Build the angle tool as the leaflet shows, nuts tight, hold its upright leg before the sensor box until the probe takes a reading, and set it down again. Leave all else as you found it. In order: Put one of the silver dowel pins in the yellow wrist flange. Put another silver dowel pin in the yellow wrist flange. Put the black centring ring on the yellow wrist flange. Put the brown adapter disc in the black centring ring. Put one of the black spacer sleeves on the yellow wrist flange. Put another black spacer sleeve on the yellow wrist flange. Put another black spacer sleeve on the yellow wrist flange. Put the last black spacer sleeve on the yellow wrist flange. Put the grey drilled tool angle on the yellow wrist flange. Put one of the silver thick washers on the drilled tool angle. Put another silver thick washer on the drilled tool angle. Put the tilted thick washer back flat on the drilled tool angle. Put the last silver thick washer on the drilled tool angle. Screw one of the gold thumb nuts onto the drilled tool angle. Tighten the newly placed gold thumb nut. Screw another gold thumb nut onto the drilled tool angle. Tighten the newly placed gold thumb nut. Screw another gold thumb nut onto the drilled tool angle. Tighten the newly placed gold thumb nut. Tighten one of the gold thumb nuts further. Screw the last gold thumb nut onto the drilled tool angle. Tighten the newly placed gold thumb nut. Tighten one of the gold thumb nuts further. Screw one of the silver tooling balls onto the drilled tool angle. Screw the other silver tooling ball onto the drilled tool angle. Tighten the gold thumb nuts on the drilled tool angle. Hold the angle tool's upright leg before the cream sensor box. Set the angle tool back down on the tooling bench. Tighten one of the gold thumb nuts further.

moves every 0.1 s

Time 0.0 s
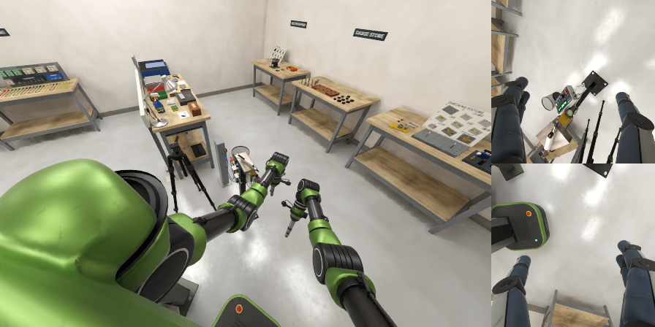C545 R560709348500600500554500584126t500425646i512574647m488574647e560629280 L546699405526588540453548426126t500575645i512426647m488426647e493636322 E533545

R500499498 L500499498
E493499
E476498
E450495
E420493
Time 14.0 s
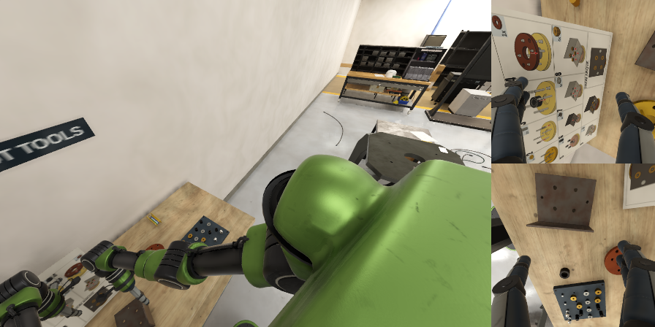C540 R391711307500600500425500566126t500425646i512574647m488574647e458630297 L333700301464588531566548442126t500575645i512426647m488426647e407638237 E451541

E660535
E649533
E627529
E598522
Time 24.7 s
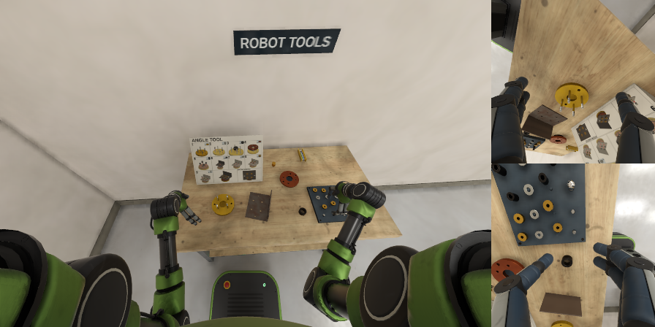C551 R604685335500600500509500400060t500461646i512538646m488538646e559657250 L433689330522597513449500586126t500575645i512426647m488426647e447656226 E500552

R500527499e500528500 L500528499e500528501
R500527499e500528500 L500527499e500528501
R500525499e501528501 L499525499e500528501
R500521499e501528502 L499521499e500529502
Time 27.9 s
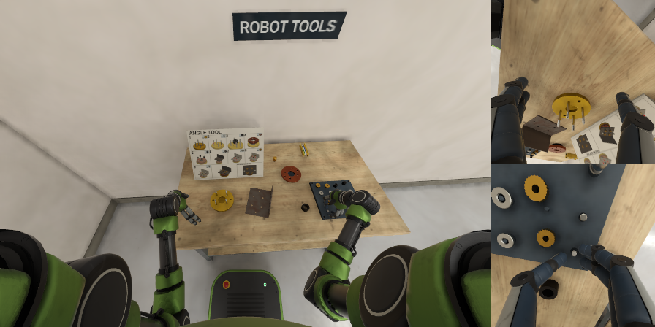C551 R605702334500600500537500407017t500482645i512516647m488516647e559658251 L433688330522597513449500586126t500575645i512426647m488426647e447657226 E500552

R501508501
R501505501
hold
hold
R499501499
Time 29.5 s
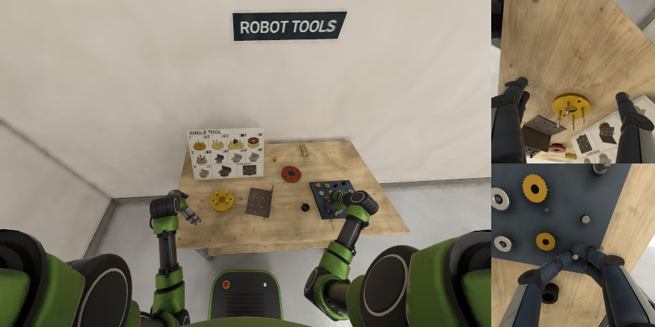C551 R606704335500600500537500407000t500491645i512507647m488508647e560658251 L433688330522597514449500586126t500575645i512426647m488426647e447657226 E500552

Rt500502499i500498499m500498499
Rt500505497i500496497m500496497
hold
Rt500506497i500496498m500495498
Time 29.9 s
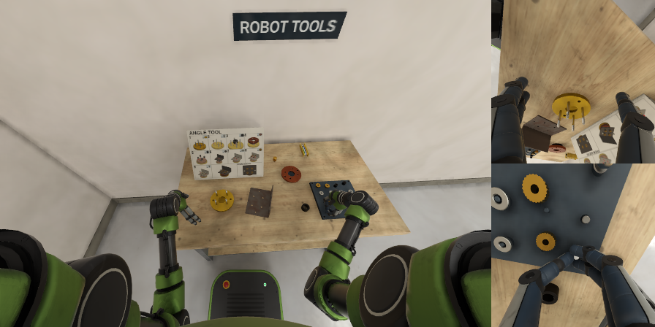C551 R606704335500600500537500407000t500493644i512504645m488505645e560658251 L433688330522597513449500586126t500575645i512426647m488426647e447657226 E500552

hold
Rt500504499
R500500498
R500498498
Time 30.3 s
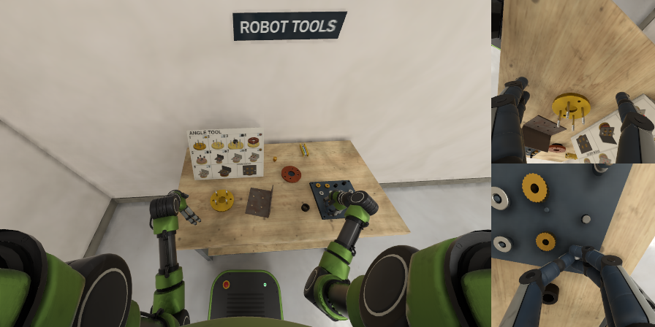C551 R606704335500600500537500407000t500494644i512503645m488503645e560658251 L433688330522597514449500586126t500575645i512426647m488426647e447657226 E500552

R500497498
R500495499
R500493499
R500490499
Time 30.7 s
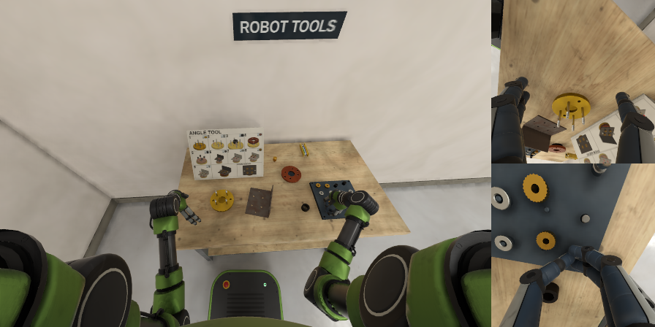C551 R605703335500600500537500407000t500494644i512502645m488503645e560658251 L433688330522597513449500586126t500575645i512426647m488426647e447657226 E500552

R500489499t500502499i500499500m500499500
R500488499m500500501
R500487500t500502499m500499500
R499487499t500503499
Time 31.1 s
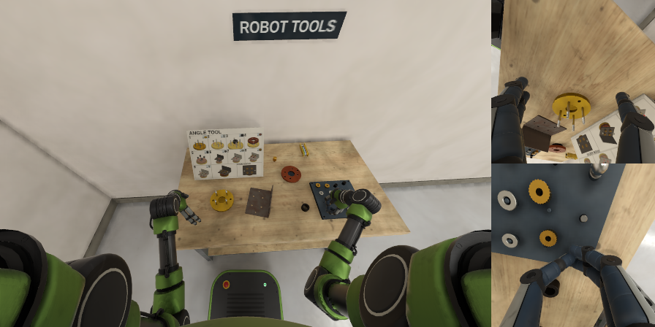C551 R606700335500600500537500407000t500495644i512503645m488503646e560658251 L433688330522597514449500586126t500575645i512426647m488426647e447657226 E500552

R499488499i500498499m500498499
R499489499t500503499
R499491499t500503499
hold
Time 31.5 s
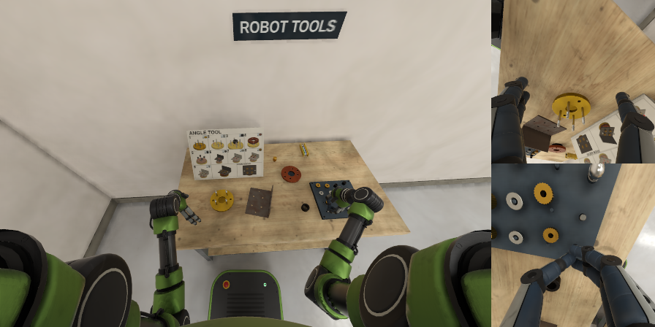C551 R605696335500600500537500407000t500495644i512502645m488503645e560658252 L433688330522597513449500586126t500575645i512426647m488426647e447657226 E500552

R499496499m500498499
Ri500497499
hold
hold
R500500499i500498499
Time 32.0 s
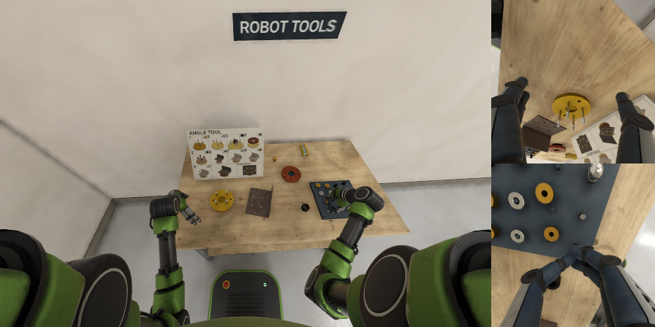C551 R605695335500600500537500407000t500495644i512502645m488503645e560658252 L433688330522597513449500586126t500575645i512426647m488426647e447657226 E500552

R500501499t500499500i500502500m500502500
R501503499t500492501i500509501m500509501
R501505499t500488501i500513501m500513501
R500508500t500489501i500512501
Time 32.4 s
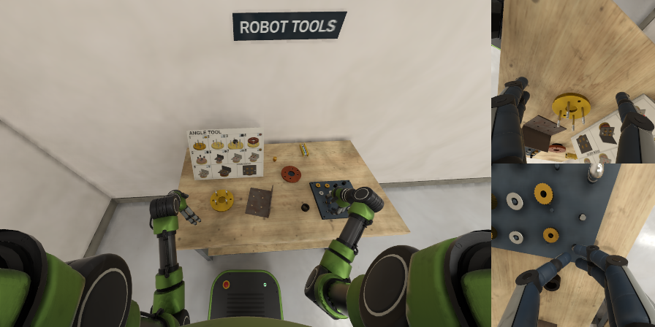C551 R605696335500600500537500407004t500489645i512509646m488510646e560658252 L433688330522597513449500586126t500575645i512426647m488426647e447657226 E500552

R499511500
R499513500
R499513499
R499512499
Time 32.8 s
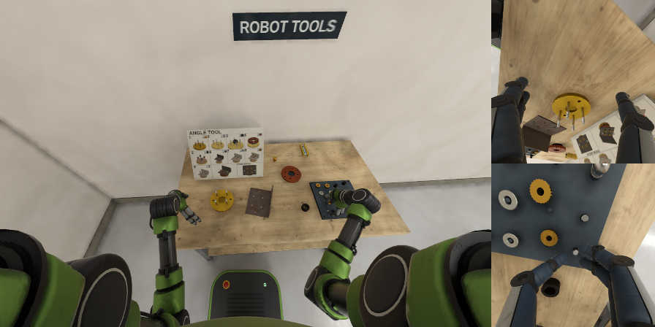C551 R605701335500600500537500407017t500482645i512517646m488516646e560658251 L433688330522597513449500586126t500575645i512426647m488426647e447657226 E500552

R499511499
R499510500
R500508500
hold
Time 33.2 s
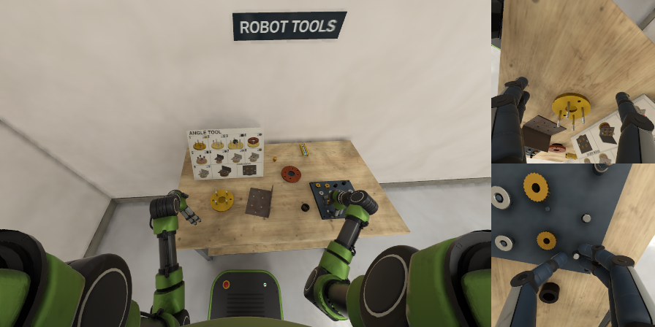C551 R605704335500600500537500407017t500483645i512517646m488516646e560658251 L433688330522597514449500586126t500575645i512426647m488426647e447657226 E500552

hold
R500502499
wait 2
Rt500504500i500496500m500496500
hold
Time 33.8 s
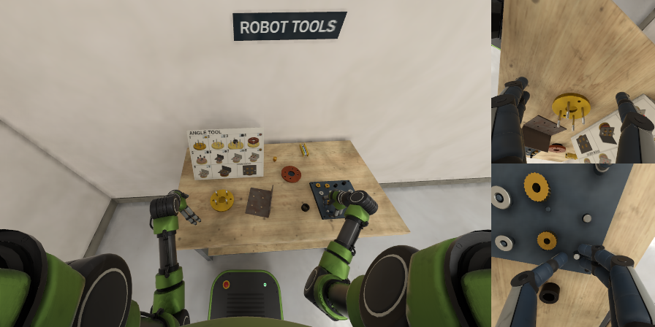C551 R605704336500600500537500407014t500484645i512515646m488515646e560658251 L433688330522597514449500586126t500575645i512426647m488426647e447657226 E500552

R500501498i500496500m500496500
R500501498t500501500i500499500m500499500
Rt500504499i500497499m500497499
Rt500506498i500496499m500496499
hold
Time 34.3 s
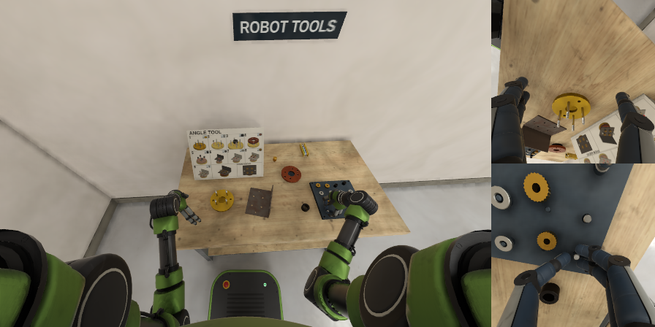C551 R605704335500600500537500407005t500489644i512511646m488511646e560658251 L433688330522597513449500586126t500575645i512426647m488426647e447657226 E500552

Ri500497499m500497499
Ri500498499m500498499
Rt500502500
Ri500498500
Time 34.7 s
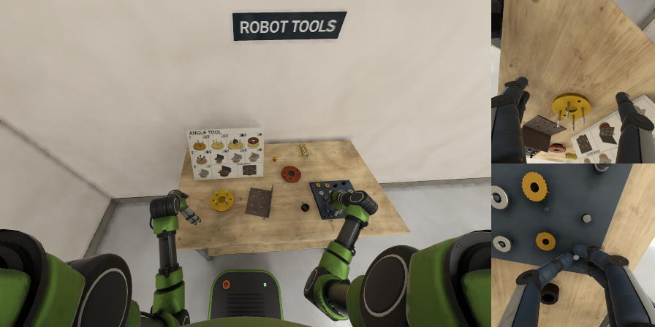C551 R605704335500600500537500407000t500492643i512509645m488509645e560658251 L433688330522597513449500586126t500575645i512426647m488426647e447657226 E500552

hold
Ri500498500m500498500
Rt500502500i500498500
R500500499i500498500
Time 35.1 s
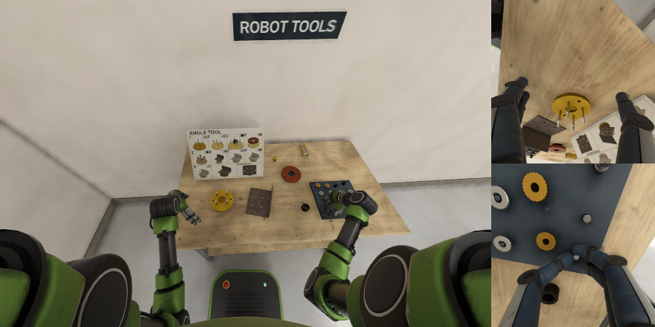C551 R605704335500600500537500407000t500492644i512508645m488508645e559658251 L433688330522597514449500586126t500575645i512426647m488426647e447657226 E500552

Ri500498500m500498500
Rt500502500
Ri500498500
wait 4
R500500499
R500499499
R500498499
R500497499
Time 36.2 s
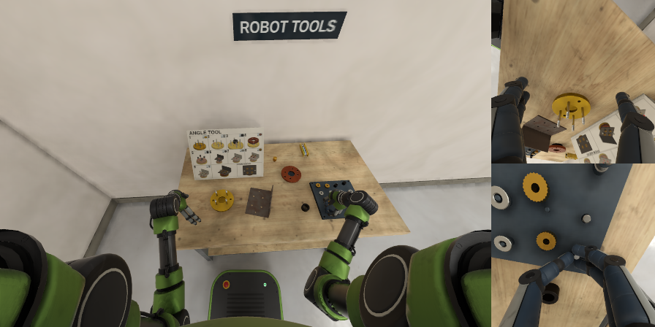C551 R605704335500600500537500407000t500493644i512507646m488508646e560658251 L433688330522597513449500586126t500575645i512426647m488426647e447657226 E500552

R500495499
R500495499t500497502i500502501m500499501
Rt500496502m500498500
R500497499t500495502i500502501m500498500
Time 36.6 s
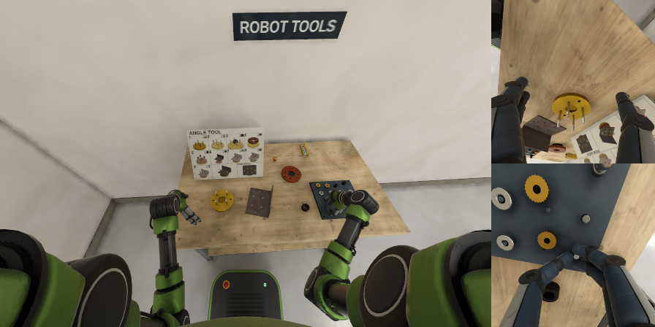C551 R605703335500600500537500407000t500491646i512508647m488507646e560658251 L433688330522597514449500586126t500575645i512426647m488426647e447657226 E500552

Rt500499501m500499501
Rt500501499m500501501
Rt500502499m500502501
hold
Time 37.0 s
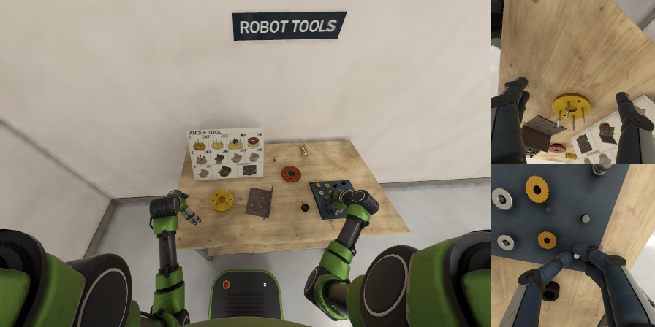C551 R605702335500600500537500407001t500490646i512509647m488507647e560658251 L433688330522597513449500586126t500575645i512426647m488426647e447657226 E500552

hold
hold
hold
hold
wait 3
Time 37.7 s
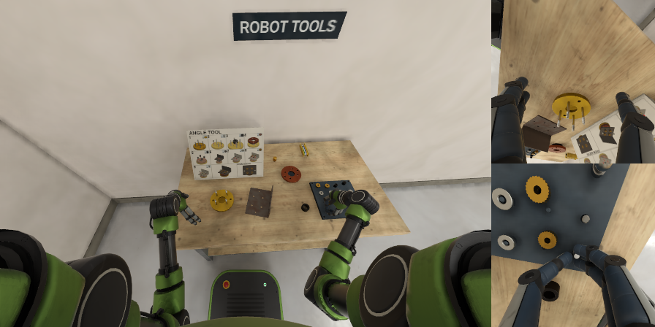C551 R605702335500600500537500407001t500490646i512509647m488508647e560658251 L433688330522597513449500586126t500575645i512426647m488426647e447657226 E500552

R499499500
R499498500
R499497500
R499496499
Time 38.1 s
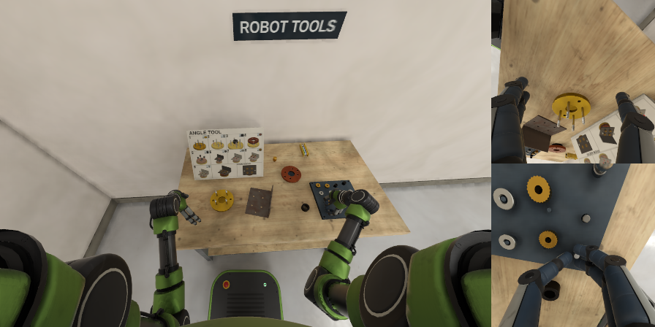C551 R605702335500600500537500407001t500490646i512509647m488508647e560658251 L433688330522597513449500586126t500575645i512426647m488426647e447657226 E500552

R499496499
R499496499
R500496499
R500495499
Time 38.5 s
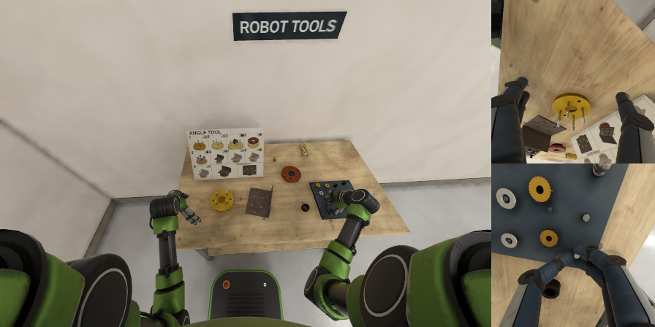C551 R605701335500600500537500407001t500490646i512509647m488508647e560658251 L433688330522597513449500586126t500575645i512426647m488426647e447657226 E500552

R500495499
R500494499
R500494499
hold
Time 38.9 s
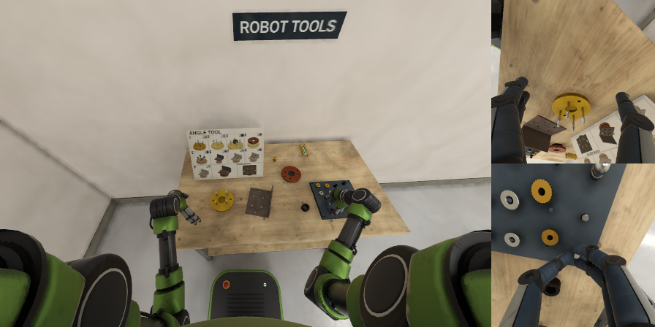C551 R605699335500600500537500407001t500490646i512509647m488508647e560658251 L433688330522597513449500586126t500575645i512426647m488426647e447657226 E500552

hold
hold
R499499499
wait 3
R500493499
R499486499
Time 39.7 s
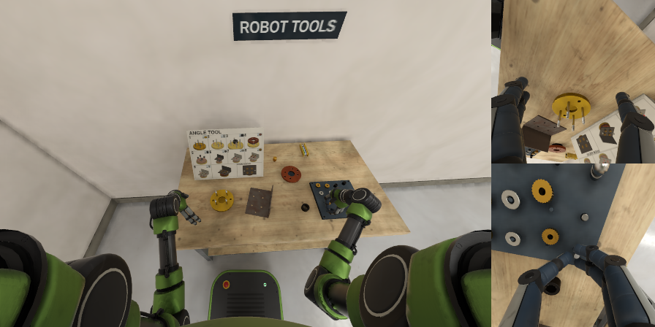C551 R605699335500600500537500407001t500490646i512509647m488508647e560658251 L433688330522597513449500586126t500575645i512426647m488426647e447657226 E500552

R495476499500498500500
R488470500500496500500
R474465502500491500500
R460465505500486500500
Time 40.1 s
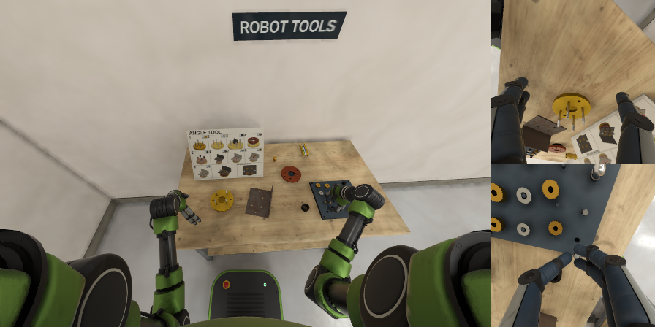C551 R602691336500600500540500409001t500490646i512509647m488508647e560658252 L433688330522597513449500586126t500575645i512426647m488426647e447657226 E500552

R447472507500482500500
R439481508500480501500
R434490509500479501500
R432495509500479501500
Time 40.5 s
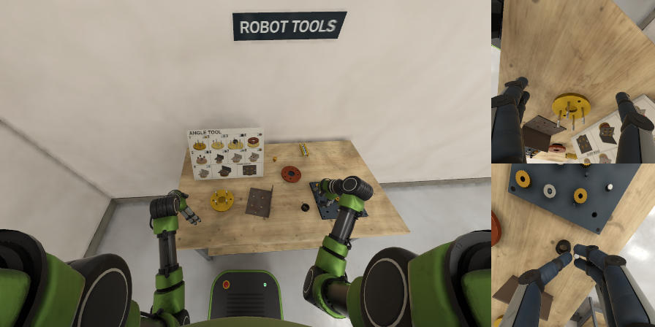C551 R585683338501600500558500419001t500490646i512509647m488508647e558658252 L433688330522597513449500586126t500575645i512426647m488426647e447657226 E500552

R430499508500479501500
R429500507500479501500
R429501506500479501500
R429500505500479501500
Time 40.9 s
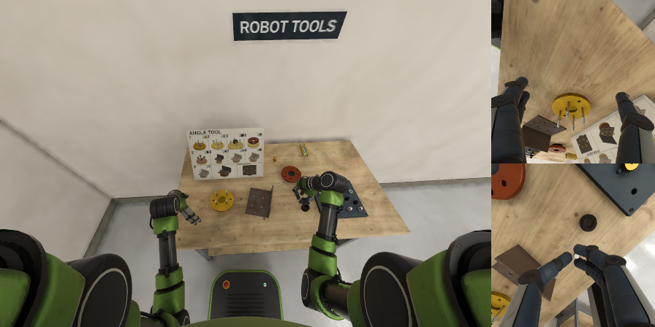C551 R563683341501600500575499434001t500490646i512509647m488508647e556658251 L433688330522597513449500586126t500575645i512426647m488426647e447657226 E500552

R429499506500479501500
R429498508500478501500
R430499509500478501500
R431500508500478501500
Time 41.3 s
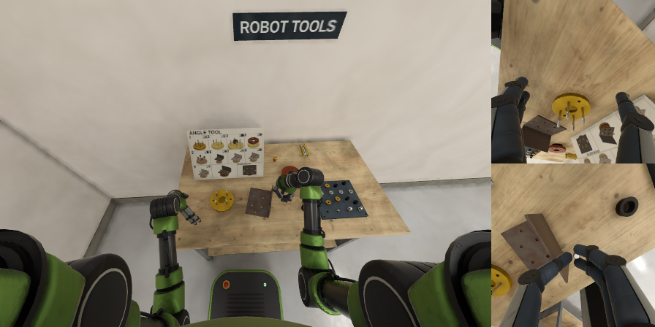C551 R540683343501600500589499454001t500490646i512509647m488508647e554658255 L433688330522597513449500586126t500575645i512426647m488426647e447657226 E500552

R432500508500479501500
R432500507500479501500
R430501507500479501500
R428502506500479501500
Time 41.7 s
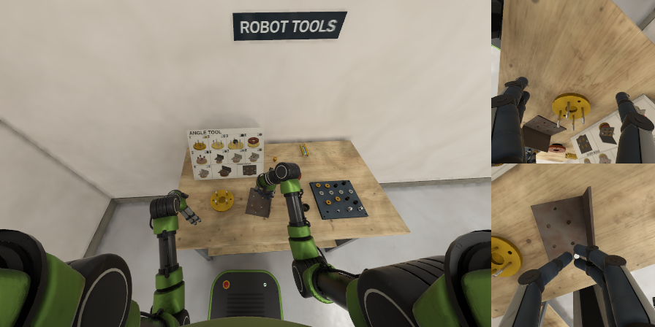C551 R521683345501600499596499472001t500490646i512509647m488508647e551657262 L433688330522597513449500586126t500575645i512426647m488426647e447657226 E500552

R428501506500479501500
R429499507501479501500
R430498508501481501500
R431499509501483501500
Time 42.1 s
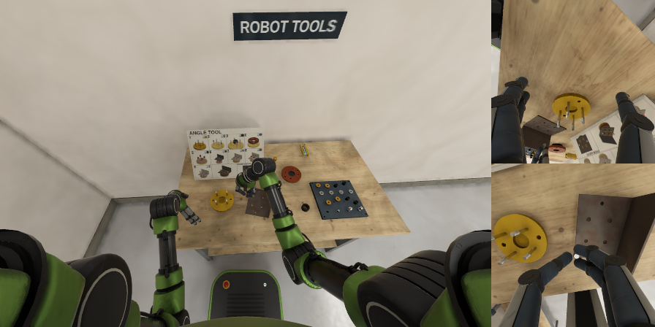C551 R496684348501600500600499498001t500490646i512509647m488508647e543654271 L433688329522597513449500586126t500575645i512426647m488426647e448657226 E500552

R436506508500489501500
R444514506
R459525503
R475531501
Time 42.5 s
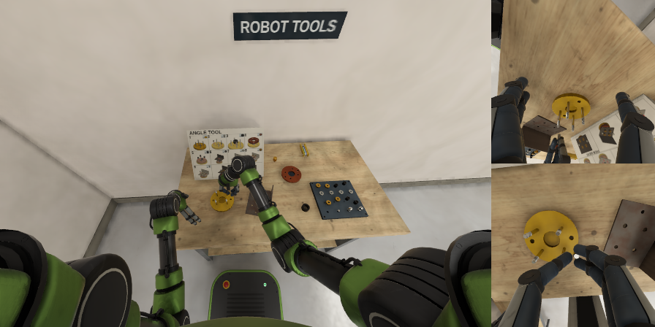C551 R477687350501600499600499508001t500490646i512509647m488508647e535650278 L433688329522597513449500586126t500575645i512426647m488426647e448657226 E500552

R488531500
R496526500
R500516499
R501508499
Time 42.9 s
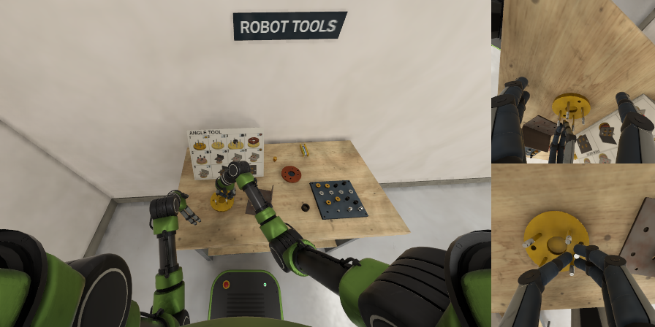C551 R474696351500600500600500508001t500490646i512509647m488508647e534650278 L433688329522597514449500586126t500575645i512426647m488426647e448657226 E500552

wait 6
R501499499
hold
hold
R502499500
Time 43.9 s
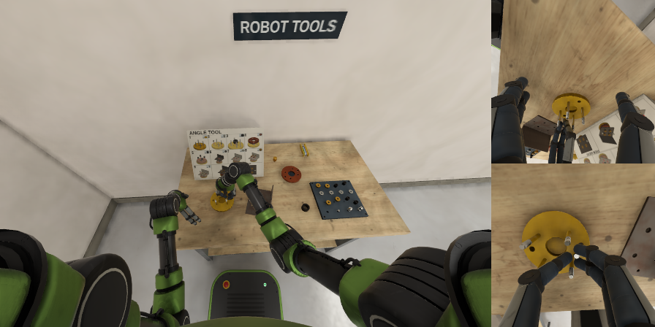C551 R474697351500600500600500507001t500490646i512509647m488508647e535650277 L433688329522597514449500586126t500575645i512426647m488426647e448657226 E500552

R504500500
R505502501
R506504500
R506506500
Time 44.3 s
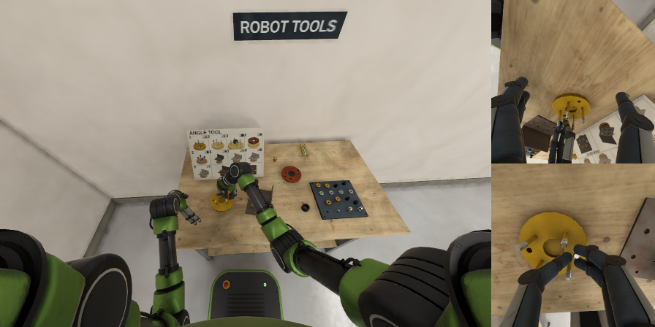C551 R476698351500600500600500507001t500490646i512509647m488508647e535650277 L433688329522597513449500586126t500575645i512426647m488426647e448657226 E500552

R506506499
R504506499
R503505499
R501504499
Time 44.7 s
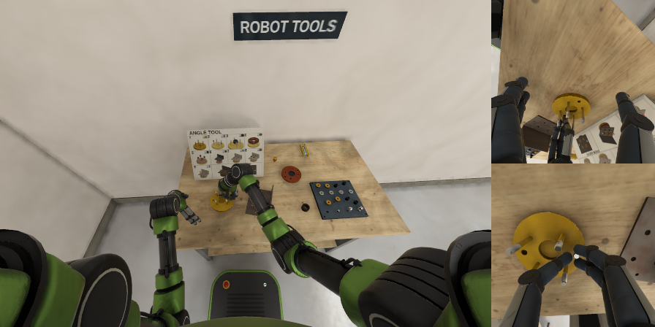C551 R477700351500600500600500507001t500490646i512509647m488508647e536651277 L433688329522597514449500586126t500575645i512426647m488426647e448657226 E500552

R501503499
hold
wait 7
R501500500
R501501501
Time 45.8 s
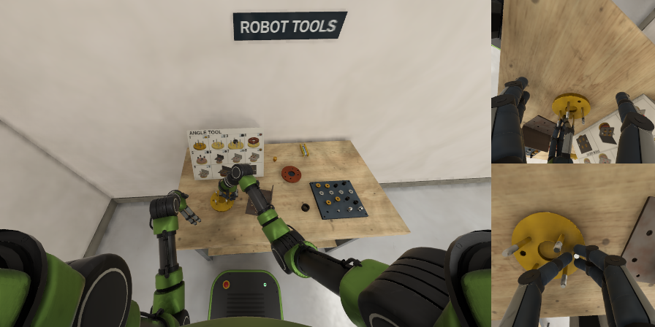C551 R477701351500600500600500507001t500490646i512509647m488508647e536651277 L433688329522597513449500586126t500575645i512426647m488426647e448657226 E500552

hold
R501501501
R501501500
hold
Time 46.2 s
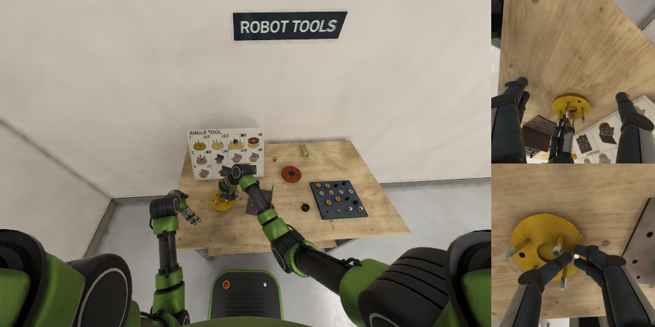C551 R477701352500600500600500507001t500490646i512509647m488508647e536650277 L433688329522597513449500586126t500575645i512426647m488426647e448657226 E500552

hold
R501499499
hold
hold
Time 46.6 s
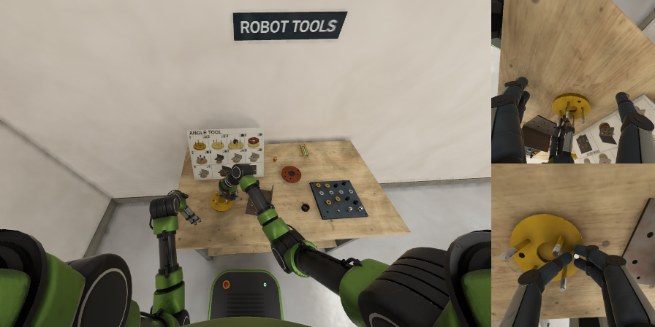C551 R477701352500600500600500507001t500490646i512509647m488508647e536650277 L433688329522597514449500586126t500575645i512426647m488426647e448657226 E500552

hold
R500499499
R499499498i500498499
Ri500497499m500502500
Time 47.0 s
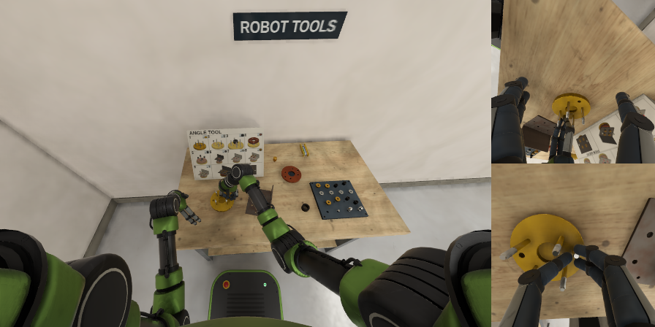C551 R477701352500600500600500507001t500490646i512509647m488508647e536650277 L433688329522597513449500586126t500575645i512426647m488426647e448657226 E500552

hold
Ri500499500m500500499
Ri500501500
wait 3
R502498499
R503497498
